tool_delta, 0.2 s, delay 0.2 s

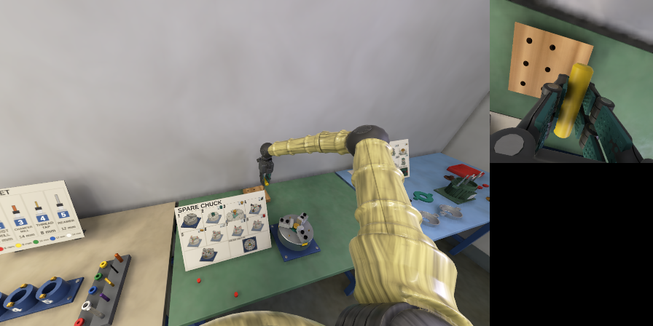R 129 703 815, -1 100 -2, 96 1 28, 20. Base. Camera 833, 0 57 82, 100 0 0

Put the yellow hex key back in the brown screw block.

R500499502500500500514 B500500500
